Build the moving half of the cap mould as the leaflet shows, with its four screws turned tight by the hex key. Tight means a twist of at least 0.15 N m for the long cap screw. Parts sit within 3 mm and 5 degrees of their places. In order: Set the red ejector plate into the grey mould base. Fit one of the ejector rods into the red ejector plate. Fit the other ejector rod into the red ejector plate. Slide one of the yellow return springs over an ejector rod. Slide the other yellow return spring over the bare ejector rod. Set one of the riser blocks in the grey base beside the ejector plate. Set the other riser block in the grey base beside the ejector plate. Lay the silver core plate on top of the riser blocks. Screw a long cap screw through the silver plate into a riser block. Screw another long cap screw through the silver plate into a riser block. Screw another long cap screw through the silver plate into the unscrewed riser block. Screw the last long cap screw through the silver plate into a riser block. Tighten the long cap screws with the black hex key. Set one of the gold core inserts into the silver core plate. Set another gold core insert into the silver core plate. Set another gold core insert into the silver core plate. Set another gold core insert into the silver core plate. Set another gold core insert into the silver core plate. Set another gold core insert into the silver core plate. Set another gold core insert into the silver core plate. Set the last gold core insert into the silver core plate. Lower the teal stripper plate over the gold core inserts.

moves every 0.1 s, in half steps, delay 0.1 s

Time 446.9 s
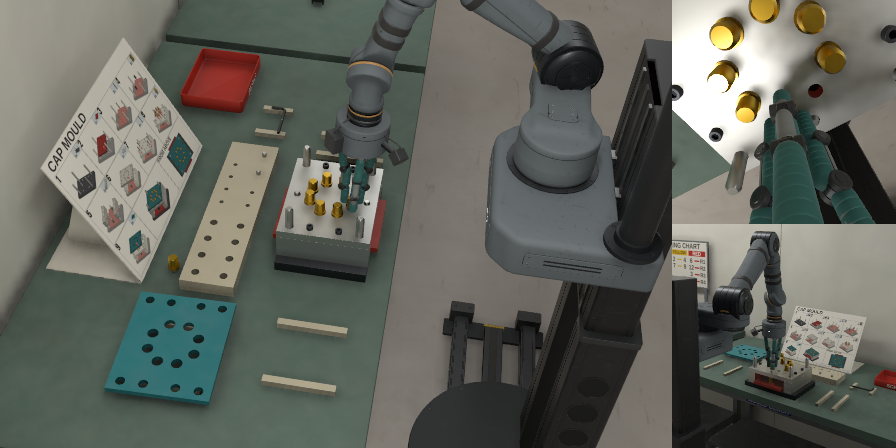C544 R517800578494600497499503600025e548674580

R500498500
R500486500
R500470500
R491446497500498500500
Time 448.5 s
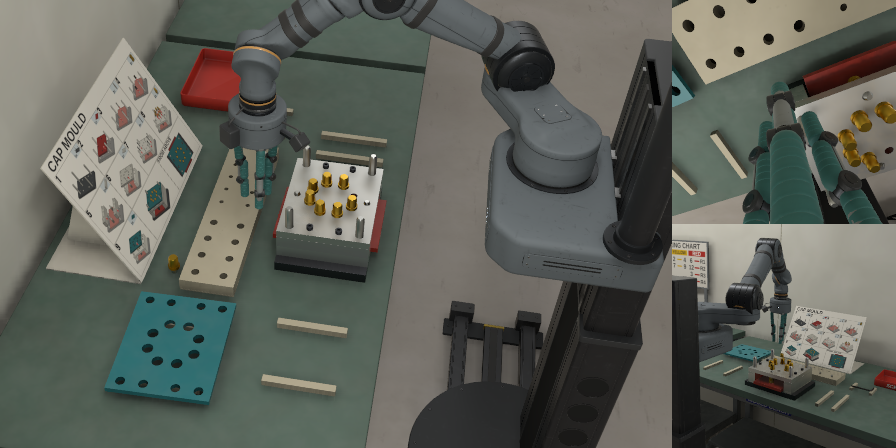C544 R466785563497600498478501598033e516684569

R396514471501488501500
R399516471503488503500
R404522470503488503500
R417538474503490503500
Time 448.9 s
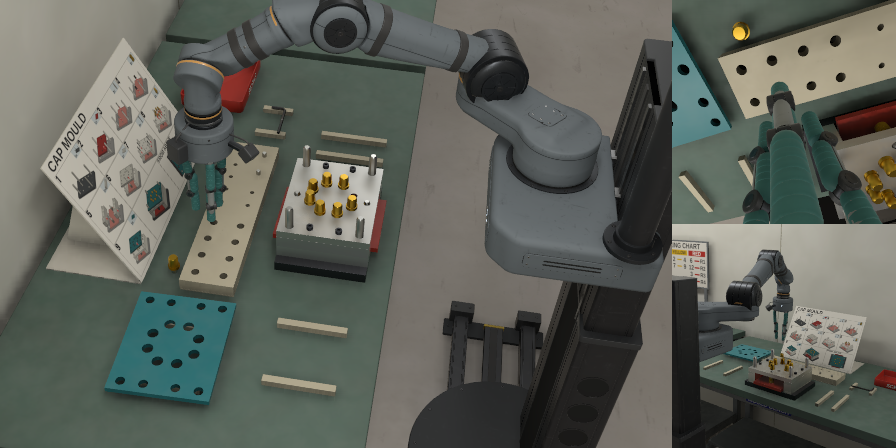C544 R444789557498600499470500595033e498697561

R433554481501492501500
R456564489
R474566495502498504500
R487554499
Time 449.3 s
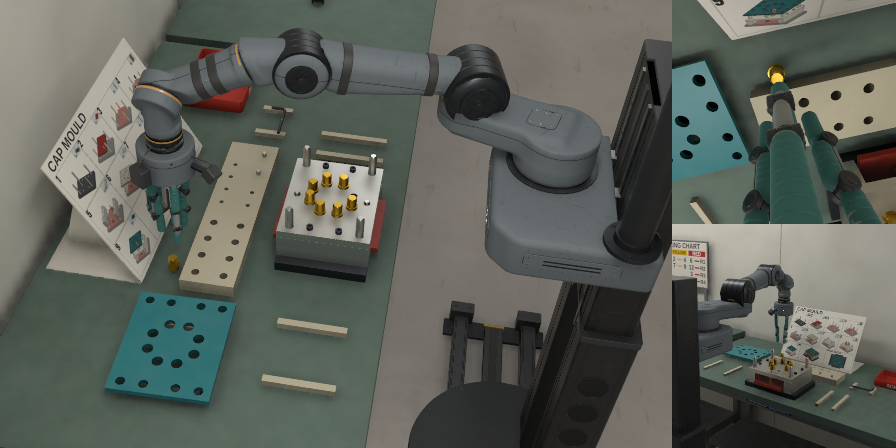C544 R432799553499600499465500594033e490710556

R494538500
R496520502
hold
hold
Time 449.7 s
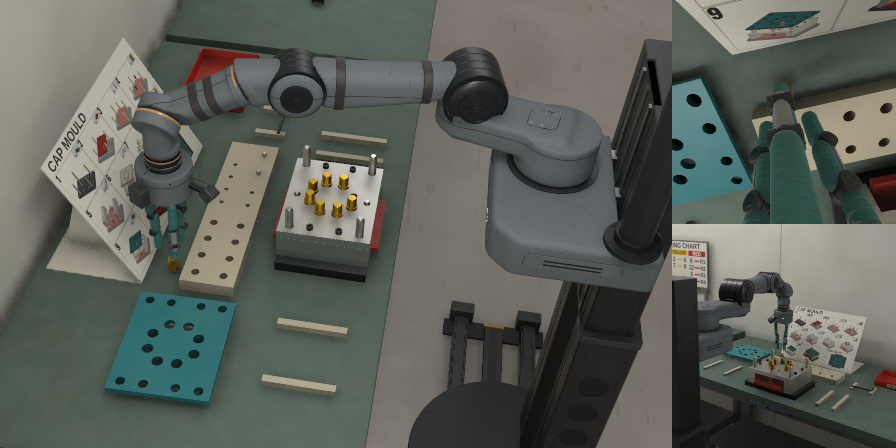C544 R430807553497600500465499594033e489717555

hold
R501510501500500500494e500514503
R501524501
R501538501
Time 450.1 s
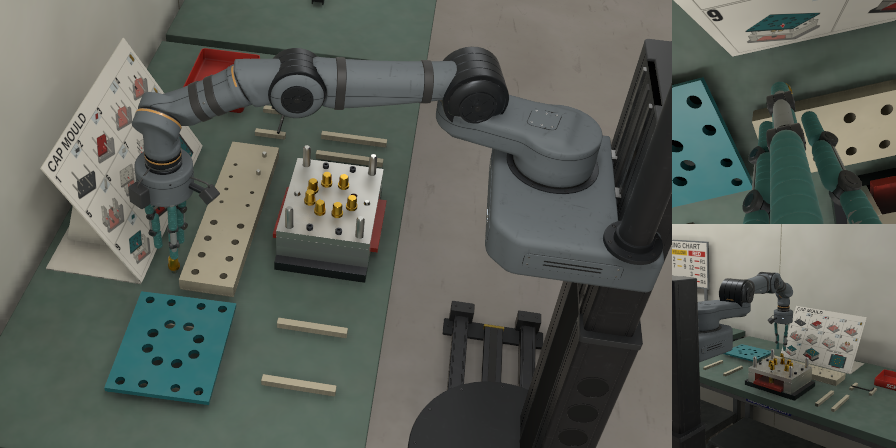C544 R431809553497600500465499594033e489719555

R499544499
R499540499
R497528500
R499514501
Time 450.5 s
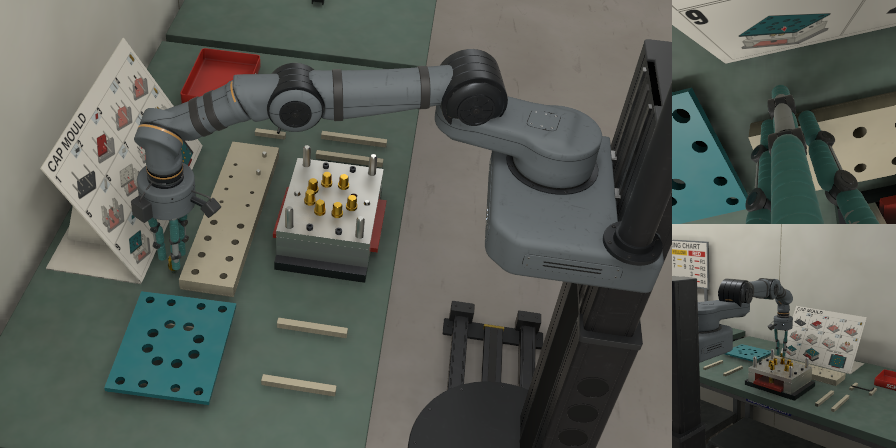C544 R431817553497600500465499594027e488725554

hold
R500500500
R500500500500500500473
hold
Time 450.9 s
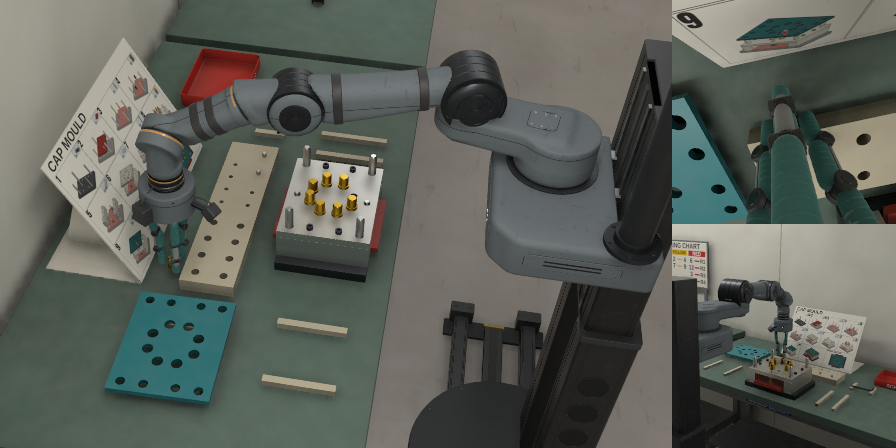C544 R431818553497600500465499594027e488726554

hold
hold
hold
hold
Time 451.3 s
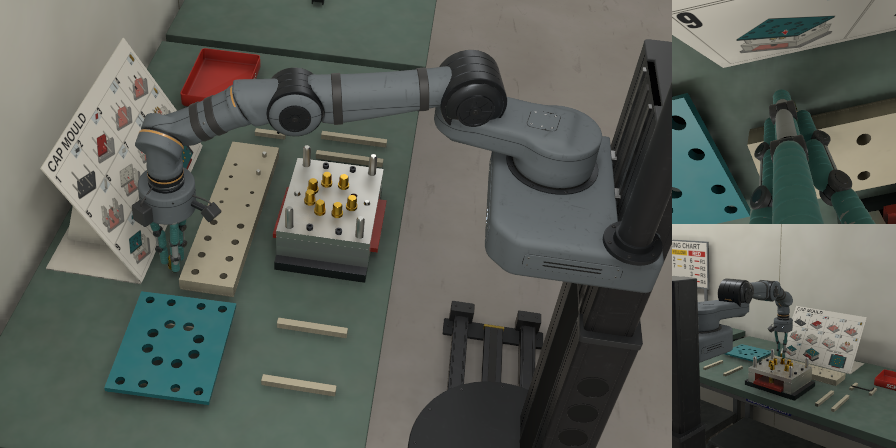C544 R431818553497600500465499594018e488726554

hold
hold
R500498500
R500486500
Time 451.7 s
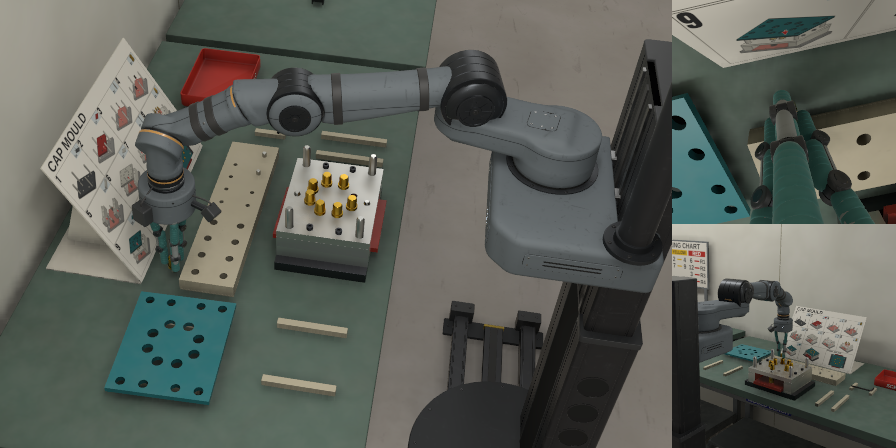C544 R431818553497600500465499594018e488726554

R500468500
R510442504500498500500
R523424511
R546420518499496499500
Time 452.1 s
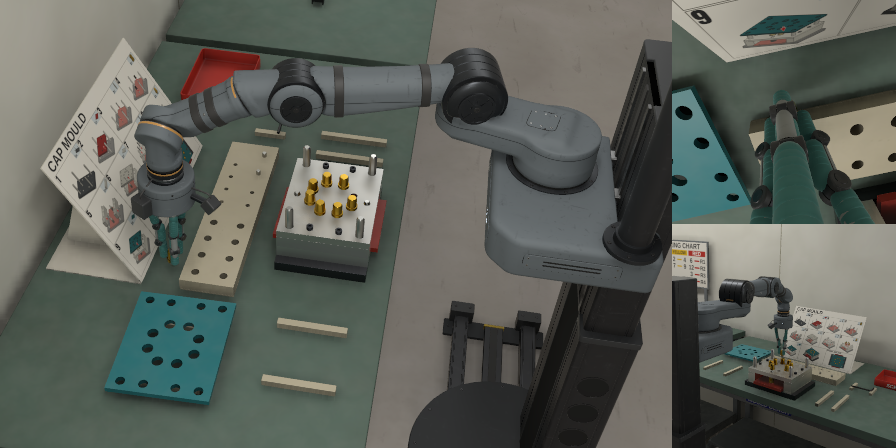C544 R432810554496600501464498593018e491714557

R566430526500492497500
R584446533500490497500e564422543
R597460537498490496500
R603468539498488496500
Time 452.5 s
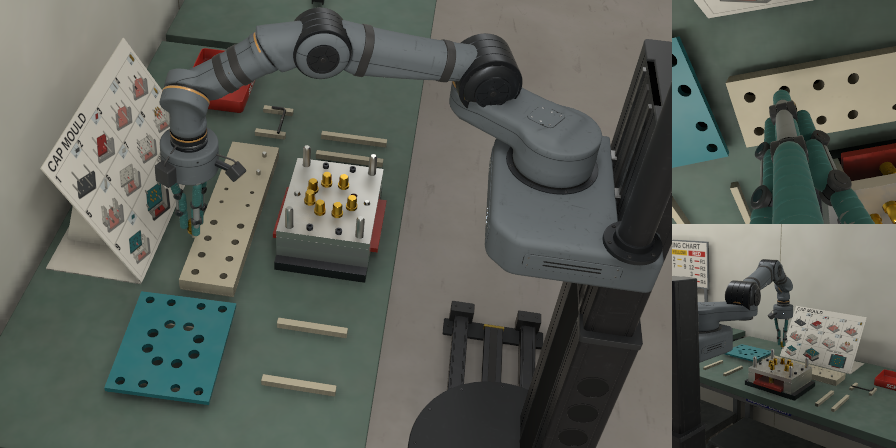C544 R446796559496600501459498591018e505696566

R605470541498488496500
R602470541500488494500
R602470541500488494500
R602472541501488496500
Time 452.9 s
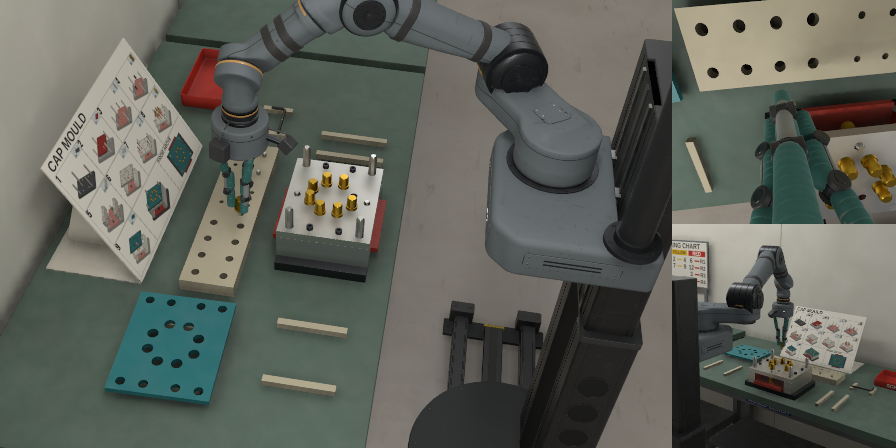C544 R468789568497600500451499587018e522683573

R603472539500488497500
R603470539498488496500
R602470541500488494500
R602470541500488494500
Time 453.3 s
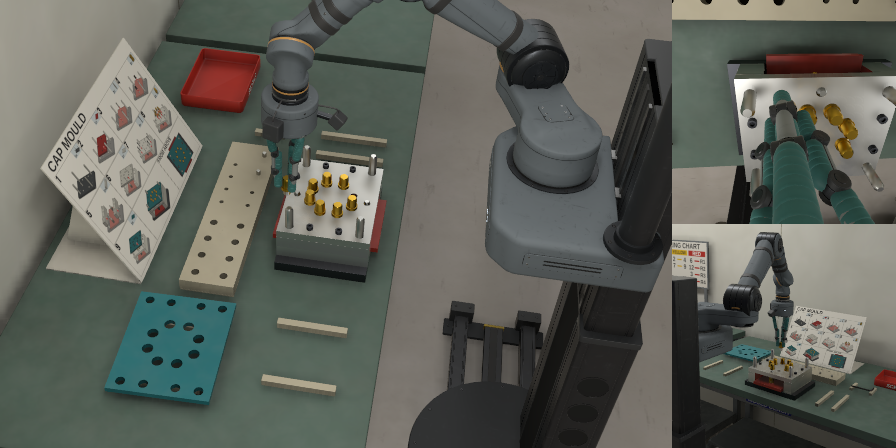C544 R491783576498600500443499582017e539671579

R600476539500488497500e581462522
R596492538500490497500e571476520
R586516534501490496500
R559542525
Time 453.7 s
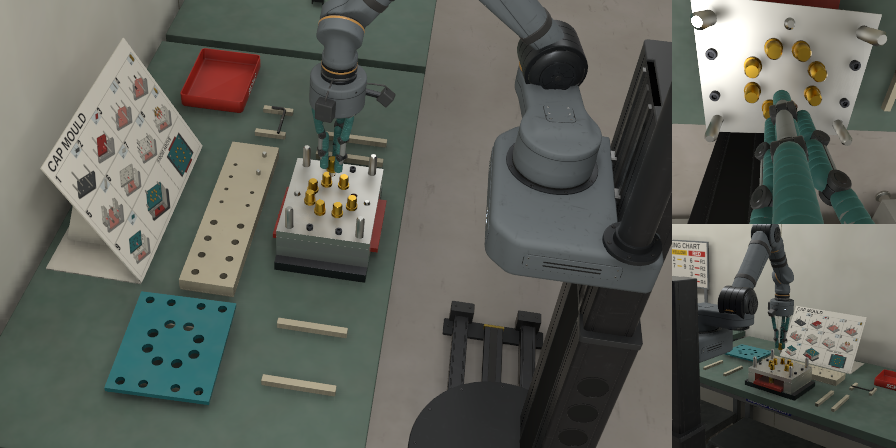C544 R512780584498600500437499578017e554665583

R532562513500496497500
R514556505
R506540503
R503518500
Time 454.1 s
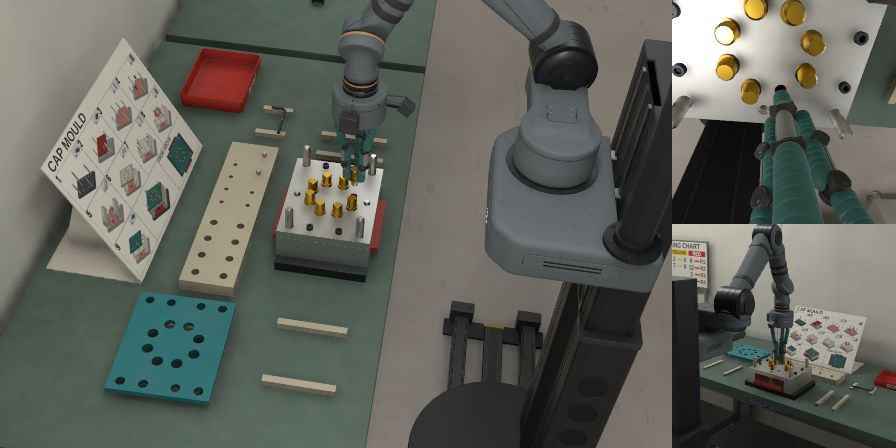C544 R518791587500600500435500576017e551670584

hold
hold
hold
R500508500499500501500
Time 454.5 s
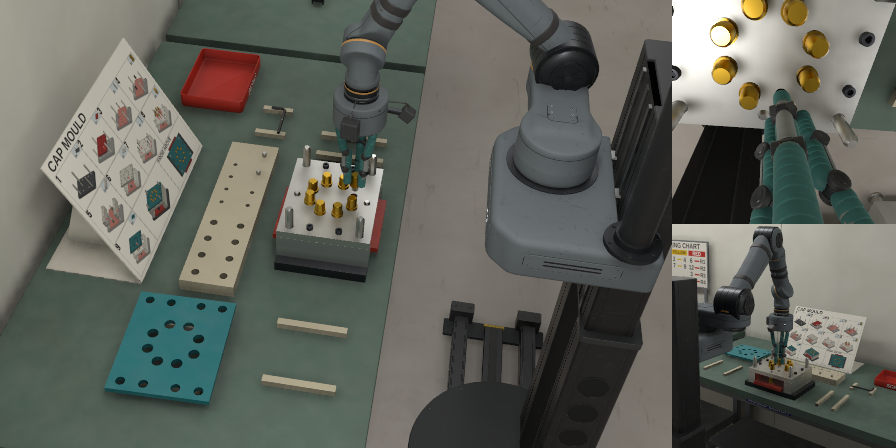C544 R518793586500600500435500576017e550670584

R499516499499500504500
R500518497
R500516500
R500516500
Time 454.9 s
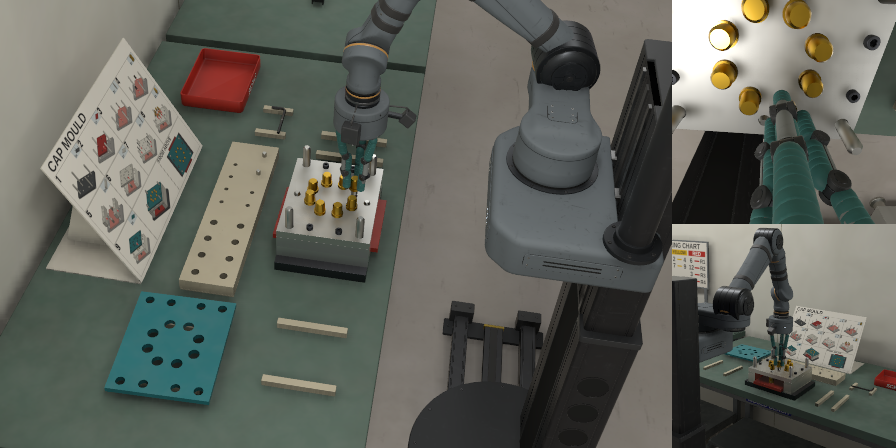C544 R518796586498600500435499576017e549672584

R500516500
R501516501
R501514501
R500508500
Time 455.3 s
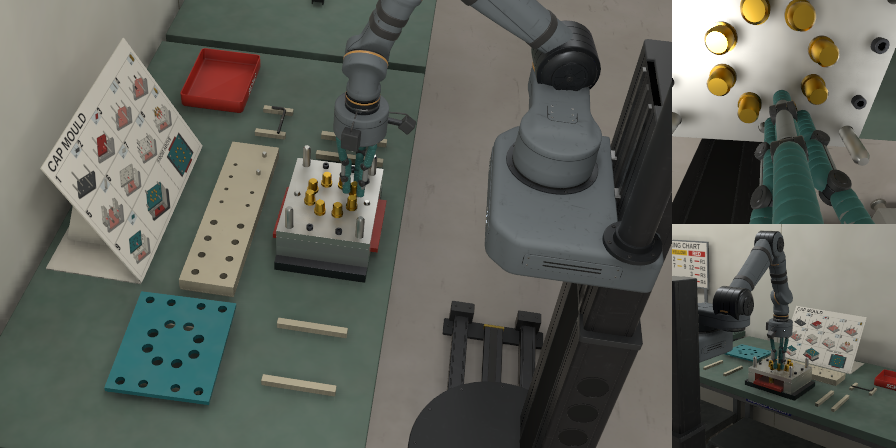C544 R518799586498600500435499576017e548675585

hold
hold
R501500501500500500510
hold
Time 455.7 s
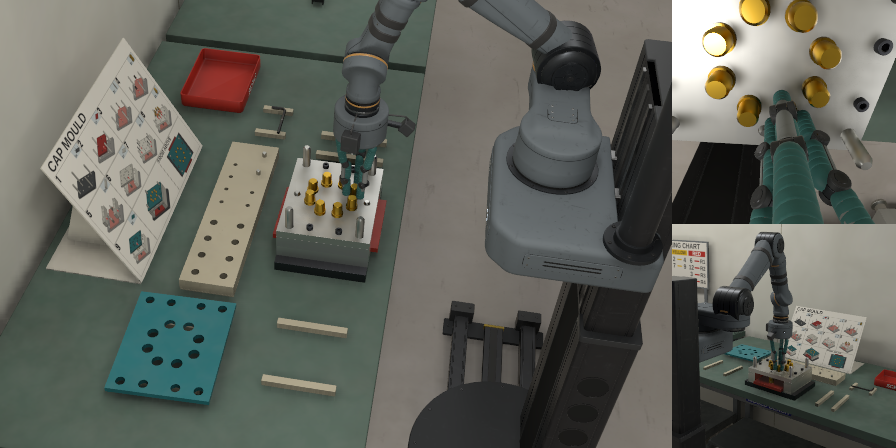C544 R518800586498600500435499576017e547675585

hold
hold
R499500499
hold
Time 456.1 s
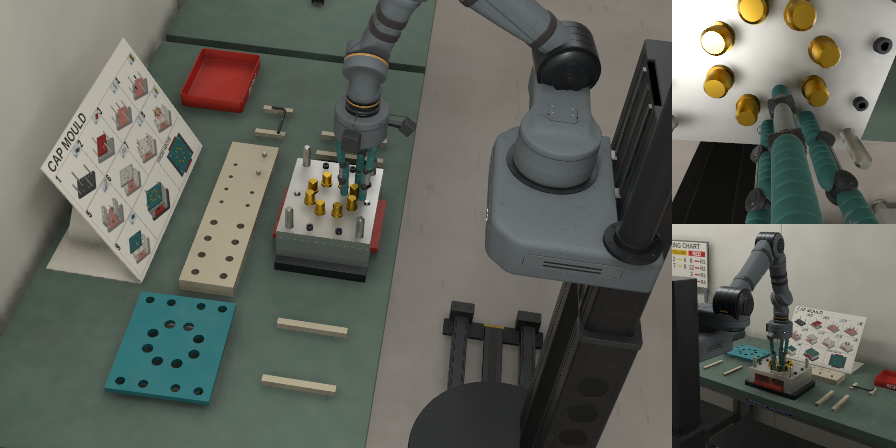C544 R518800586498600500435499576028e547675585

R500494500
R500480500
R497458494
R490434485500502500500
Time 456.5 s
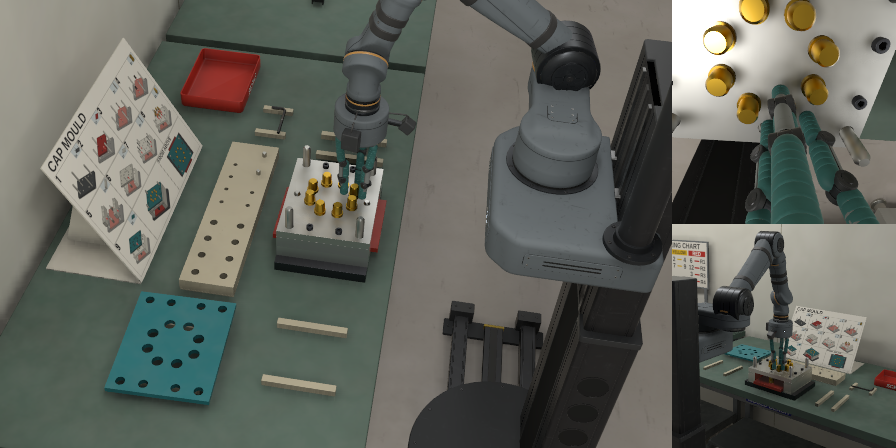C544 R518797586498600500435499576028e550672584

R476432464500504500500e523468478
R460450438500506500500
R447474420501508499540
R441498411500508497540
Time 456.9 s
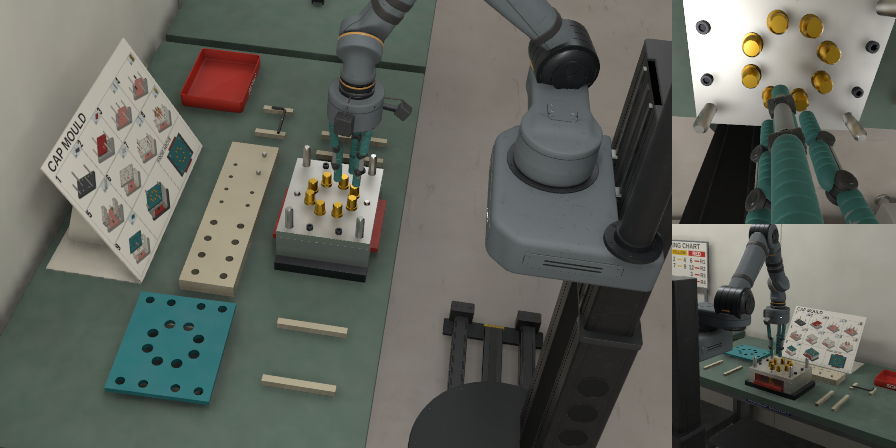C544 R512784577497600500438499578028e550667577

R439510410499508499540
R439512410500508500540
R442512410500508500540
R442512410499508501540
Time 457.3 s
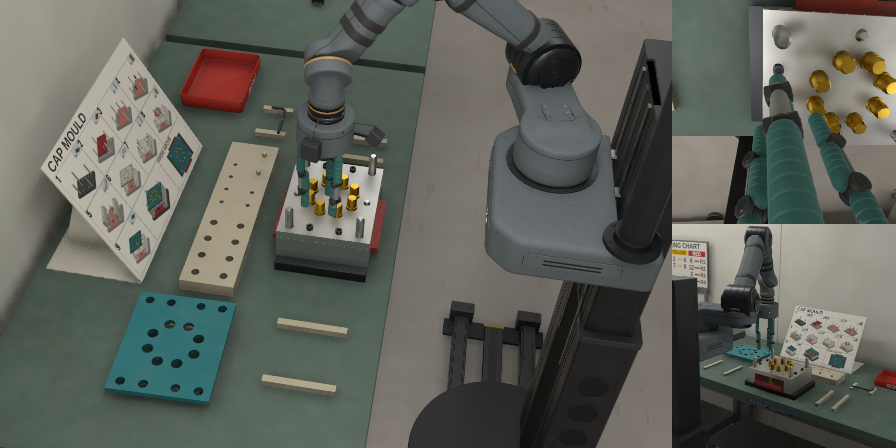C544 R500786560499600500442499581052e541671569

R441512411499508501537
R441512411500510503500e456538445
R441512411501510501500e459542445
R441512411499508501500
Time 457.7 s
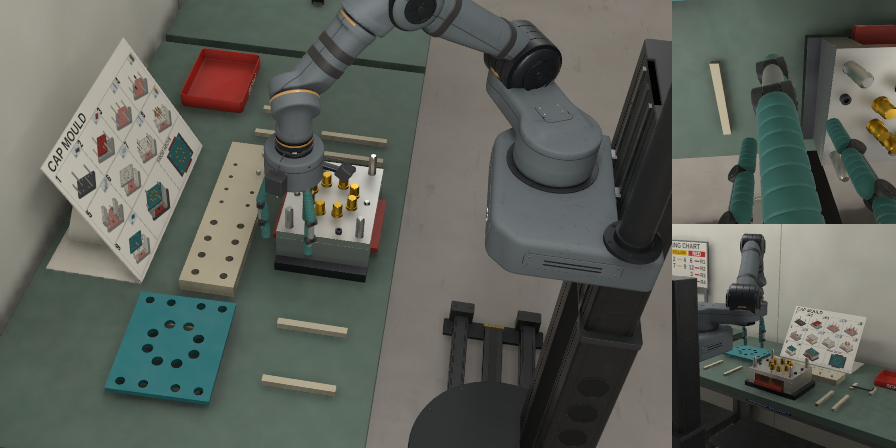C544 R485789538499600501449499586092e527681554

R442512410499508501500
R441512411499508501500
R441512411499508501500
R441512411499508501500
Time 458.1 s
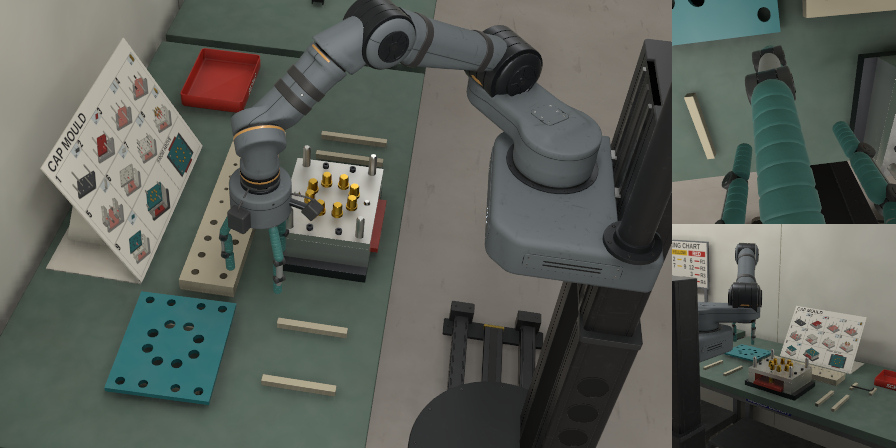C544 R472791519500600500454500589098e515689541

R441514411500508503500
R441518414500508503500
R450528422500506503500
R457544435500506503500
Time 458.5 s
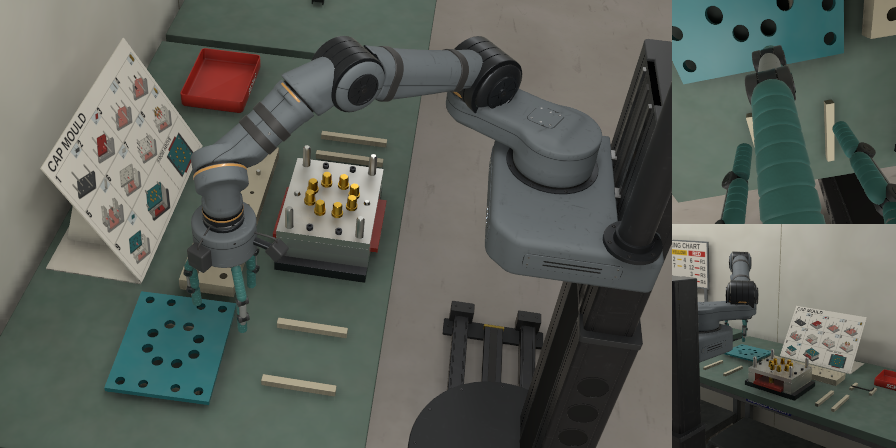C544 R460795501501600500460500592098e504700526

R469558454
R479568475499502501500e482566478
R488562489e493554490
R494546497
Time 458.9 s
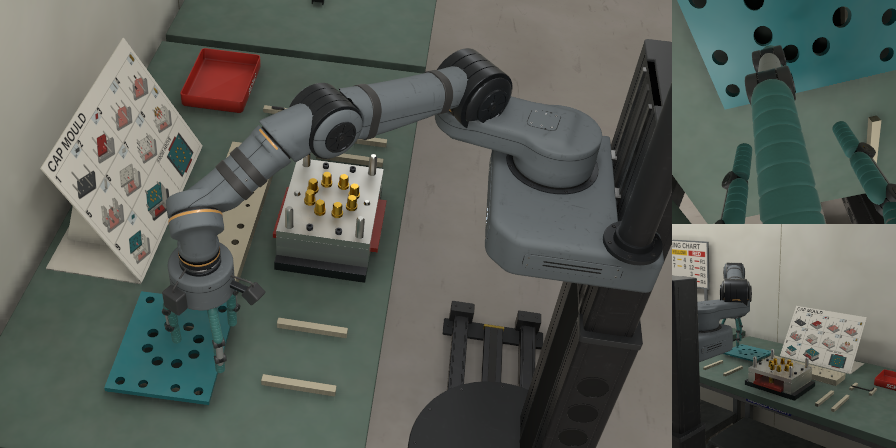C544 R454807492501600501463500593098e499713519

R499528501
R499508501
hold
R500500500
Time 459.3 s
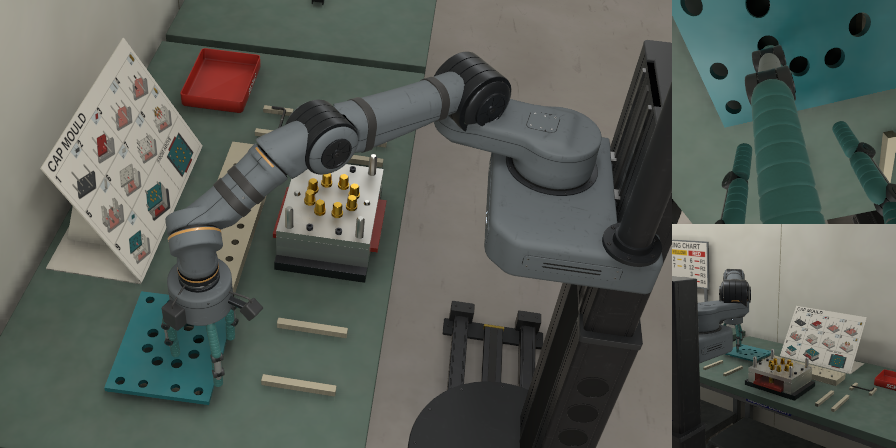C544 R453812492500600500462500593098e499715519

hold
R500506500
R500514500
R499522499499502501500
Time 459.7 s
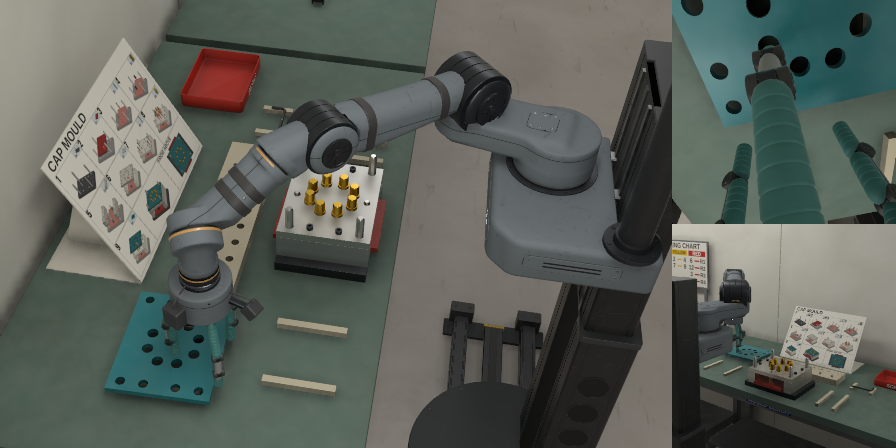C544 R453813492500600500462500593098e499716519

R497526497
R499526499
R500520500
R500514500500500500495
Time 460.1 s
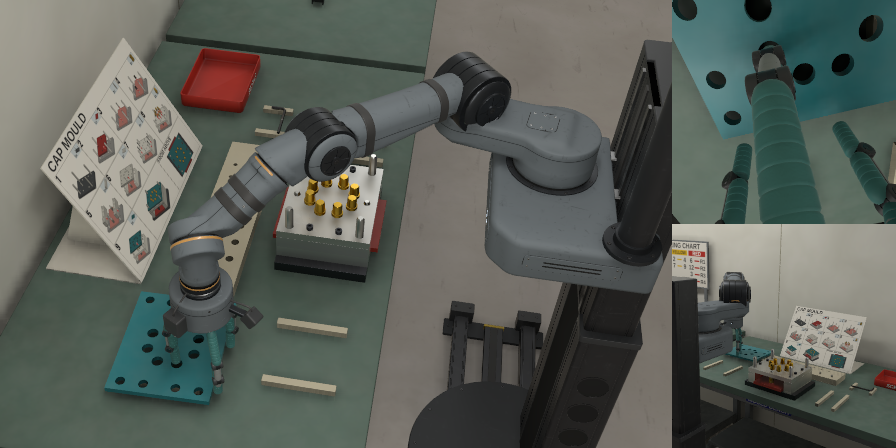C544 R453818491500600500463500593098e499720518

R500510500
R499508499
R497502500
R497498500
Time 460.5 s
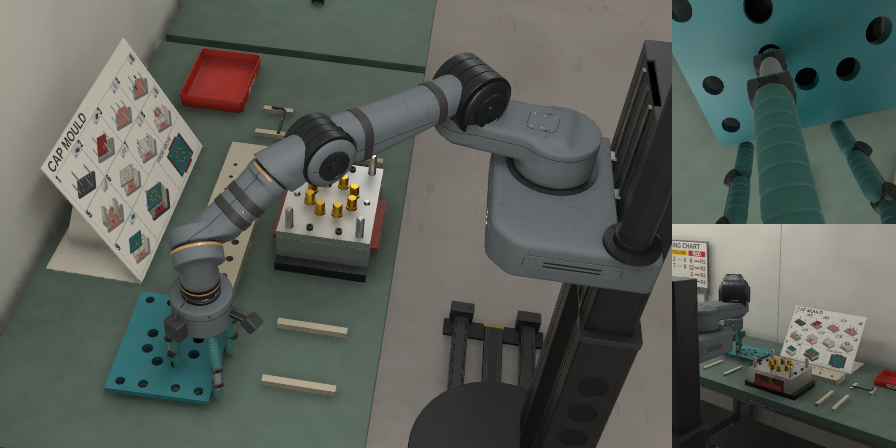C544 R453820491500600500463500593093e498721518

hold
hold
R500500500499500501460
R500500500499500501460
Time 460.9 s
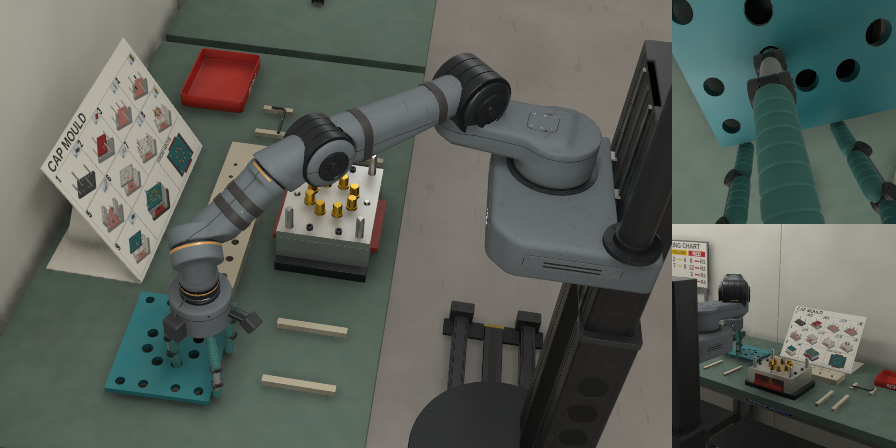C544 R453820491500600500463500593093e498721518

R499500501500500500460
R499500501501500499460
R499500501500500500490
R500500500500500500490
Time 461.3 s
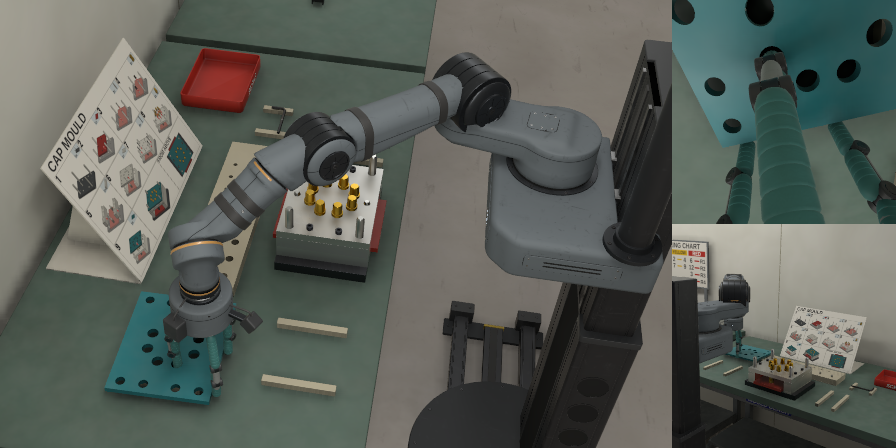C544 R452820491499600500463500593088e498720518

R500500500500500500490
hold
hold
R500494500
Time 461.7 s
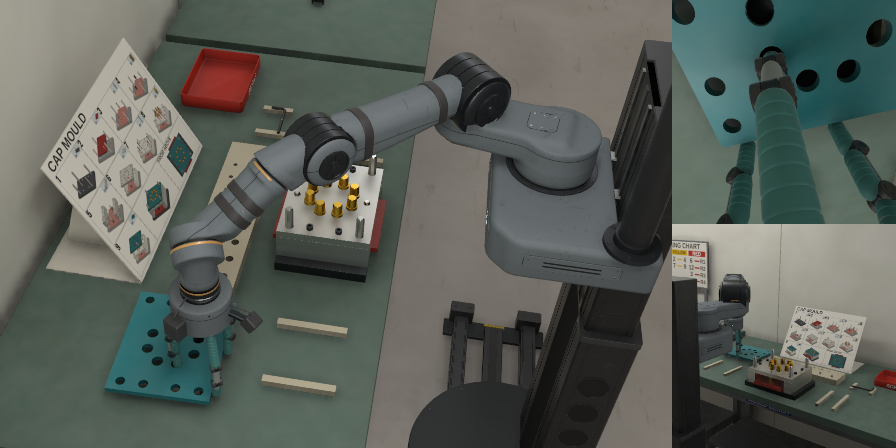C544 R452820491499600499463500593088e498720518

R500484500
R500470500
R497460500
R497458500504500504500
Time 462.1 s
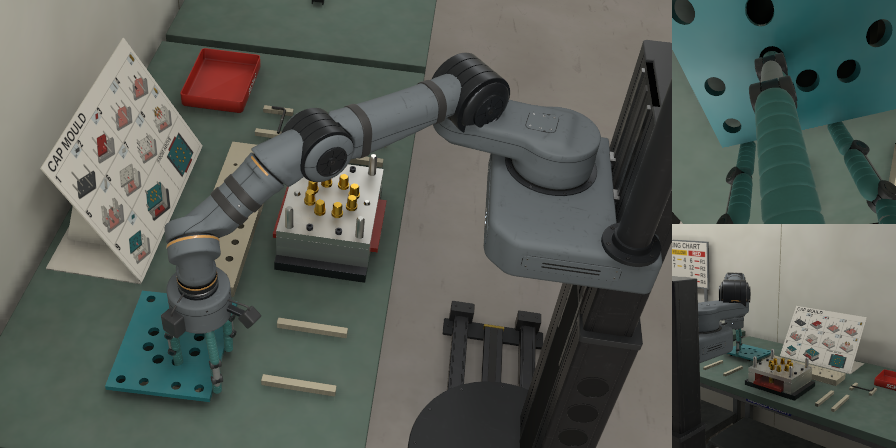C544 R453817491501600498463502593088e498719519

R499460499
R497474497
R499486501
hold
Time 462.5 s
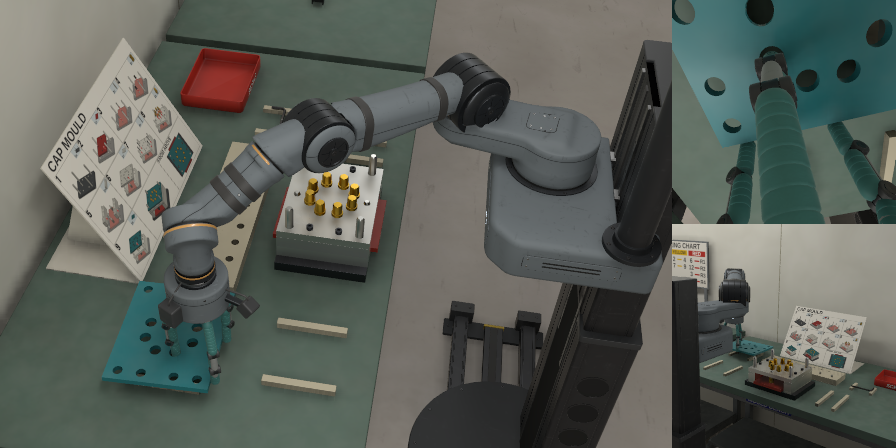C544 R453812491502600499463502593088e498714519

R499494501504500507500
R499494499
hold
R499490501503500506500
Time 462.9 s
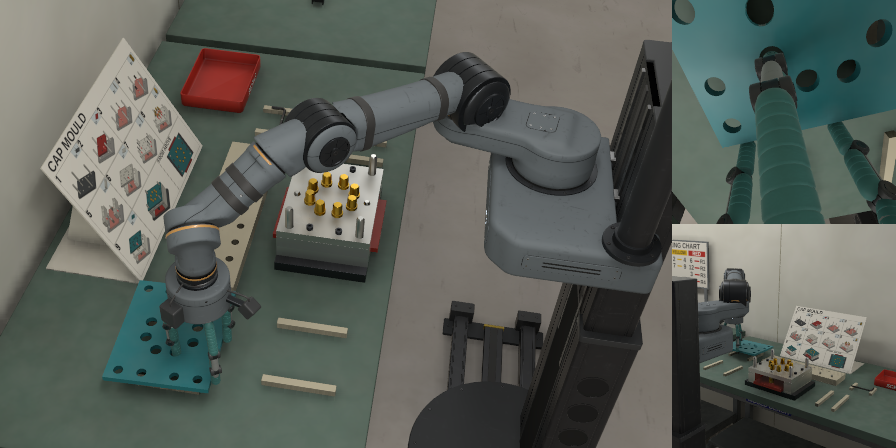C544 R453812491501600499463501593088e499714519

R499484501
R500472500
R501454499504500504500
R501436499
